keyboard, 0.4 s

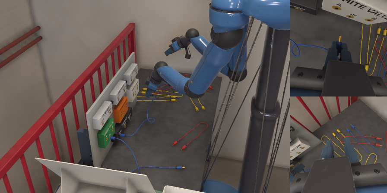R 119 824 1822, -53 67 52, 70 0 71, 28. L -12 1001 1639, -34 89 29, 22 -23 95, 12. Base. Camera 1157, -2 53 85, 100 3 0

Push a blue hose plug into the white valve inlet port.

L> a25 f13 w19 i1 e1 j1 x12
